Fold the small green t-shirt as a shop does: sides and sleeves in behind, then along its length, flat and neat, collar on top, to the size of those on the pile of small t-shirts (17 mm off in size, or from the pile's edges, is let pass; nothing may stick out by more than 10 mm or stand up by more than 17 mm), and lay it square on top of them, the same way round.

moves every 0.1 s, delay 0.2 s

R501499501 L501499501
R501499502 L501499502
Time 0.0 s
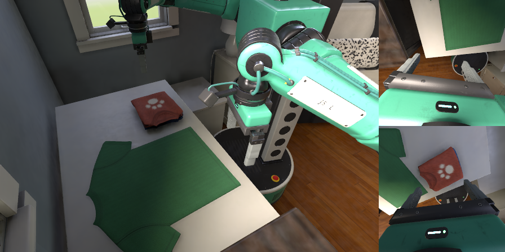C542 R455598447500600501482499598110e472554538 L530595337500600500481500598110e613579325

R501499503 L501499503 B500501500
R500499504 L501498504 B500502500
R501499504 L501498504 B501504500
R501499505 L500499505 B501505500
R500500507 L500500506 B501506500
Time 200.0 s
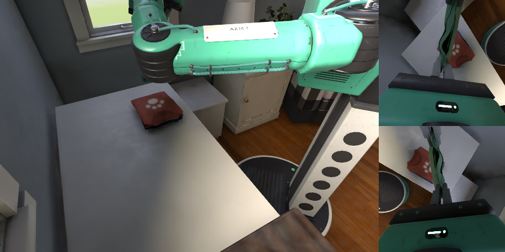C542 R470575486462586467410474536006e568519555 L458577458480596519590526464007e487548359

R500502498500505501500 L496502499499504500500
R500502497500505500500 L495503499500505500500
R500503496500506500500 L494503500501506501500
R500503496501507500500 L493503500501507501500
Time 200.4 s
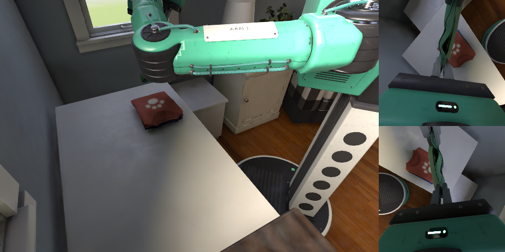C542 R469576485460586468412474540006e568518555 L456578458481596518588525460007e487548359

R500503496500508500500 L492504500500508500500
R499504496500508500500 L492504499500508500500
R499505495500508500500 L492504500500509500500
R499505495500509500500 L491505500500509500500
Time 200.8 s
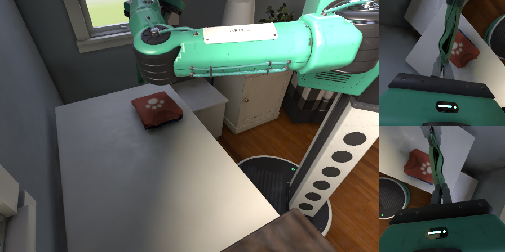C542 R469578484457586473416474548006e567516554 L453580458483596521584526452007e487549359

R499505495500509500500e493494491 L491505501500509501500
R499505495500509500500 L492505501500509501500
R499506495500509500500 L492506501500509500500
R499507494500509500500 L492506501501508500500
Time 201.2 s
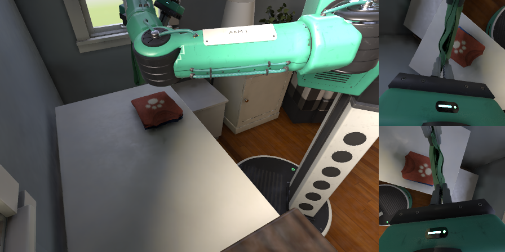C542 R468581482454586478423474559006e564514551 L449582458485596523576526441007e487550360

R499507495500508500500 L492507501501508500500
R499507495500508500500 L493507501500508500500
R499507495500508500500 L494507501500507501500
R499508495500507500500 L495507501500506501500
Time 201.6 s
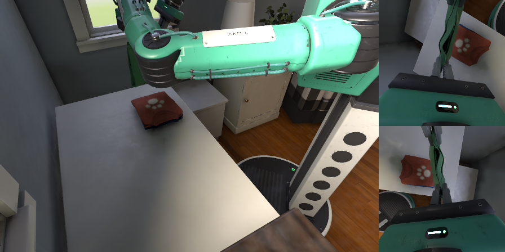C542 R467584480452586485432474568006e561513547 L444585459489596525568526432007e487552361

R499508495500506500500 L495508500500506500500
R499508496501505501500e492500491 L495508500500506500500
R499507496500505501500 L496507501500506500500
R500507496500505500500 L497507501500505500500
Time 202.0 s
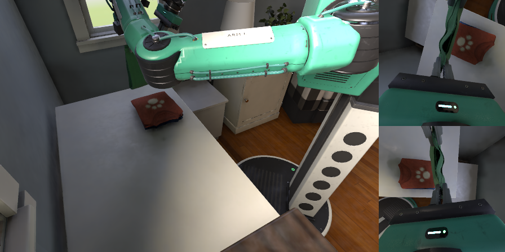C542 R466588478451586490440474576006e558512543 L441590459491596526560526424007e487554363

R500508497500505500500 L497507500500504501500
R499507497500504500500 L497507500500504501500
R499506497500503500500 L498507500500504500500
R500506497500503500500 L498506500500503500500
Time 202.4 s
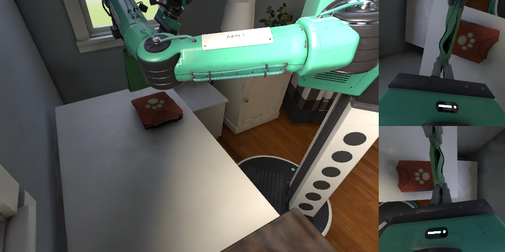C542 R465592477450586494445474579006e556513541 L439593460493596526555526421007e487555364

R500506498500503500500 L498505500500503500500
R500505498500503500500 L499505500500503500500
R500505498500503500500 L499505500500502500500
R501505498 L499504500500502501500
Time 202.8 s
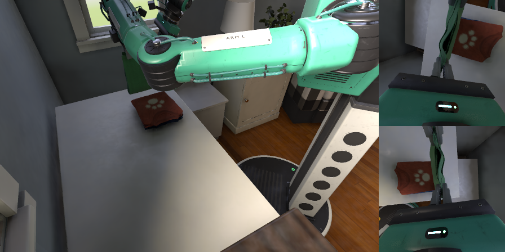C542 R464595475450586496449474582006e553515539 L438597460495596526551525418007e488557365

R501504499500502500500 L500503500
R501502499 L500502500500501500500
hold
L501500500500501500500
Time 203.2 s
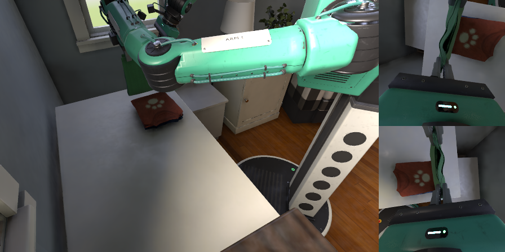C542 R464597475450586498452474584006e552516538 L437599460495596527548526416007e488558366

R501499500 L502499500
hold
hold
hold
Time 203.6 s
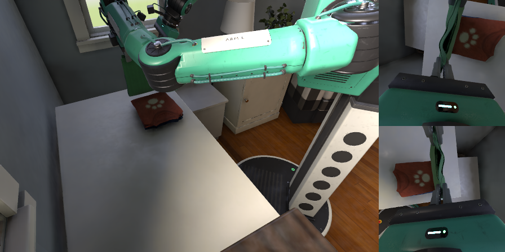C542 R464598475450586498452474584006e552516538 L437599460495596527548526416007e488558366

hold
R502498500 L502498500
hold
hold
L501499500
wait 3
R501502500500501501500 L501501499
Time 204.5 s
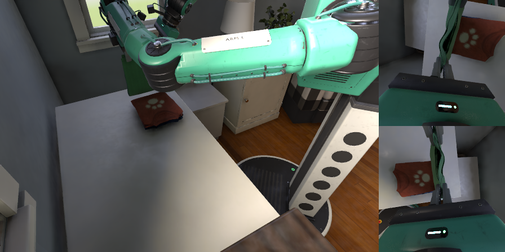C542 R464597475450586498452474584006e552516538 L437599460495596527548526416007e488558366

R501505499e496502496 L501504498e500500501
R501506498 L501506498
R501506497 L501506498500500500500
R502507497 L502507497
R503507496 L503507496
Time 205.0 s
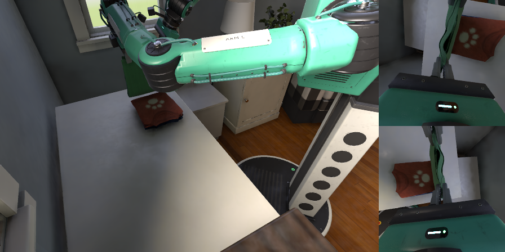C542 R464600474449586498453474584006e551516537 L437601460495596527548526416007e488558365

R504507494 L504507494
R505507493 L505506492
R506506492 L506506491
R507506491 L507506491
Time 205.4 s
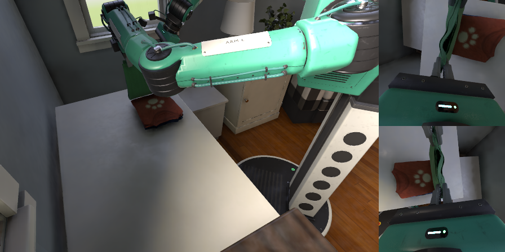C542 R464603472449586498452474584006e550518536 L438605458495596526548525416007e488560362

R508506490501501501500 L507506490501500500500
R508505489 L508505489
R508505488501500500500 L508504488501500501500
R508505488501500500500 L509505488
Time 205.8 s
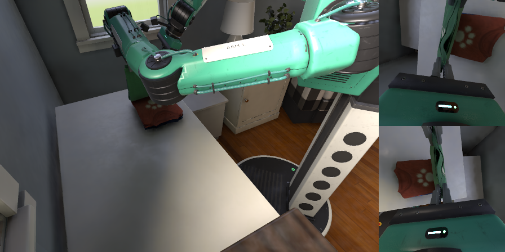C542 R467606469449586499453473584006e548519534 L440608454495596527548526416007e489562358

R509505488501500501500e494502491 L509505488501501501500
R509506488502500501500e493501489 L508505489502501501500
R509506488502500501500e493502489 L508505488502500501500
R508506488502500502500 L508506487502500501500
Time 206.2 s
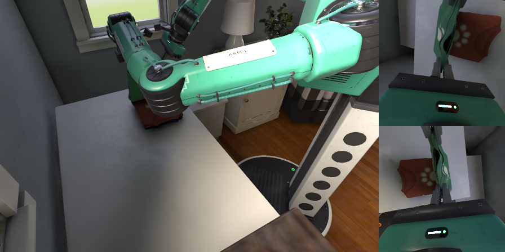C542 R470609463448585501453471583006e545520530 L443611448494596529547528417007e490565349

R508507488503500502500 L508506488503500501500
R508507489503500502500 L508507489503500502500
R508507489504500502500 L508508490504500502500
R508508490504500503500 L508507490504500502500
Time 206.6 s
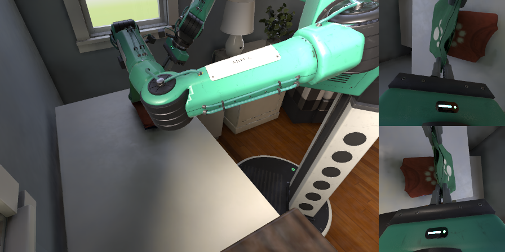C542 R473612457446584504454466582006e542521525 L446614443492594533547532418007e493568340

R508508490505500503500 L508508489504500503500
R508508490505500503500 L507508490505500503500e508505481
R508509490505500503500 L507508491506500503500
R507509491505501503500 L507508491506500503500
